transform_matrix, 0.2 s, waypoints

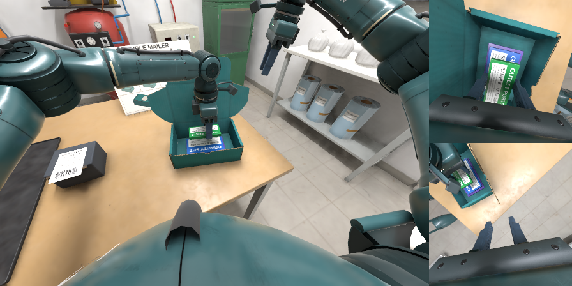R 572 -248 267, 5 17 -98, 97 -25 0, 36. L 493 -48 99, 0 0 -100, -100 -1 0, 53. Base. Camera 109 -12 433, 68 -11 -72, -15 -99 0
right matrix: 0.247 0.968 0.045 0.572 0.953 -0.251 0.167 -0.248 0.173 0.002 -0.985 0.267; gripper: 0.036
left matrix: 0.008 -1.000 -0.003 0.493 -1.000 -0.008 0.002 -0.048 -0.002 0.003 -1.000 0.099; gripper: 0.053
base: 0.000 0.000 0.000

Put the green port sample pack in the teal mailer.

right matrix: 0.247 0.968 0.045 0.572 0.953 -0.251 0.167 -0.249 0.173 0.002 -0.985 0.266
left matrix: 0.010 -1.000 -0.003 0.491 -1.000 -0.010 -0.003 -0.046 0.003 0.003 -1.000 0.047; gripper: 0.040
